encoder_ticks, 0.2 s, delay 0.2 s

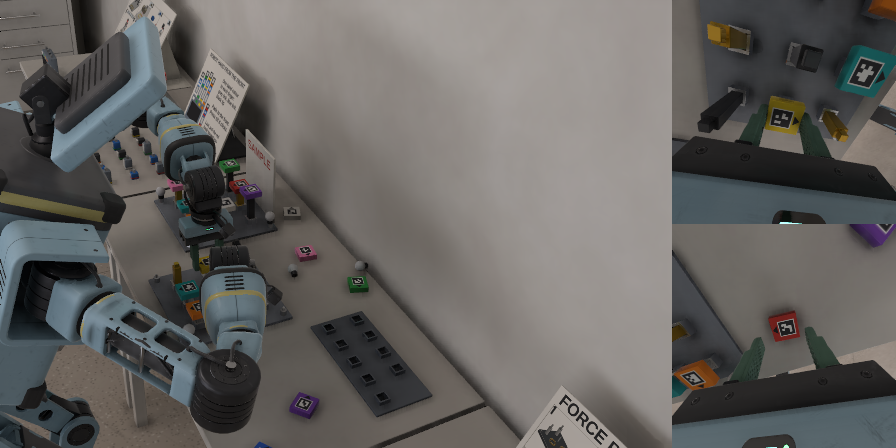R joints 98 62 -79 136 80 -93 80, 358 -251 59, 0 0 -100, -14 -99 0, 57. L joints 122 21 -104 110 -90 77 -1, 420 45 58, 0 0 -100, -100 0 0, 44. Torso joints 402. Base. Camera -59 -1319 1114, 43 72 -55, 88 -48 6
3162,2758,1155,3592,2956,995,2964,57,3437,2285,866,3305,1029,2928,2033,44,402,0,0,2048

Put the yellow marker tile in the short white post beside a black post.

3162,2758,1155,3592,2956,995,2964,57,3435,2285,864,3304,1026,2926,2034,56,402,0,0,2048
